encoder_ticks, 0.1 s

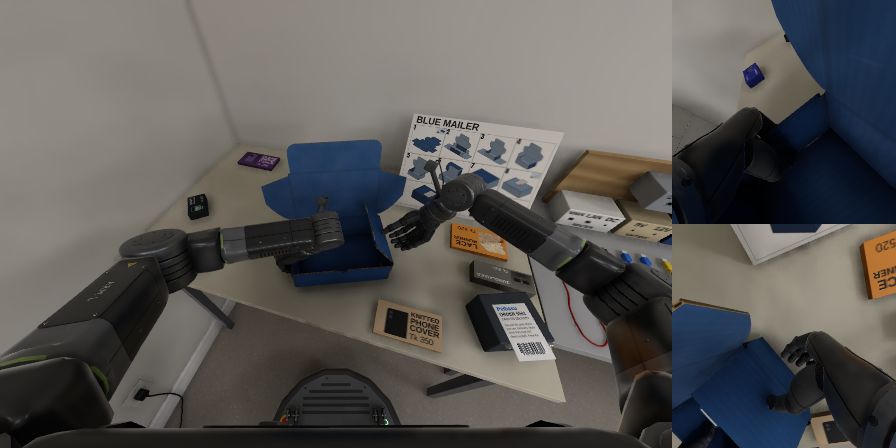R joints 54 47 -61 95 78 -72 110, 483 -154 887, -10 83 -54, 35 -48 -80, 62, tips 15 8 124, 21 85 125, 4 85 126, -13 86 122, -28 88 109. L joints 63 18 -88 92 42 -116 159, 447 118 821, 15 -2 -99, -8 -100 1, 4, tips 17 -34 123, 21 -54 126, 4 -51 126, -14 -49 122, -28 -49 110. Torso joints 323. Base. Head 0 49. Camera 81 -2 1410, 64 0 -77, 0 -100 0
2666,2587,1358,3128,2937,1227,3304,62,15,8,124,21,85,125,4,85,126,-13,86,122,-28,88,109,2763,2253,1051,3092,2530,732,3860,4,17,-34,123,21,-54,126,4,-51,126,-14,-49,122,-28,-49,110,323,0,0,2048,2047,2601

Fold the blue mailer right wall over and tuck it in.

2702,2554,1320,3178,2845,1177,3418,63,15,8,124,21,86,125,4,85,126,-13,86,122,-28,88,109,2763,2254,1051,3093,2530,733,3860,0,13,-55,114,20,-42,122,4,-45,123,-13,-47,121,-28,-49,110,322,0,0,2048,2048,2601
